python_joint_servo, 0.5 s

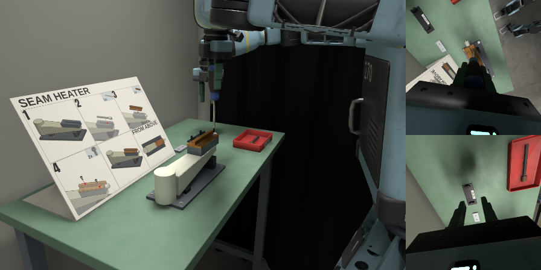R joints 100 36 -105 60 -81 80 -61, 578 -338 1010, 0 0 -100, -99 12 0, 36. L joints 103 -5 -89 65 -85 93 -66, 465 -83 1115, 1 0 -100, -70 71 -1, 29. Torso joints 520. Base. Camera 206 681 1239, 34 -88 -33, -93 -36 1
right.servo_j([1.739, 0.635, -1.837, 1.043, -1.409, 1.390, -1.068])
right.gripper.move(0.036)
left.servo_j([1.806, -0.083, -1.550, 1.131, -1.478, 1.627, -1.149])
left.gripper.move(0.029)
torso.move(0.520)
base.move(0.000, 0.000, 0.000)

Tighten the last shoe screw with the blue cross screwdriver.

right.servo_j([1.741, 0.636, -1.837, 1.046, -1.409, 1.391, -1.067])
left.servo_j([1.841, -0.072, -1.597, 1.156, -1.425, 1.591, -0.018])
left.gripper.move(0.000)
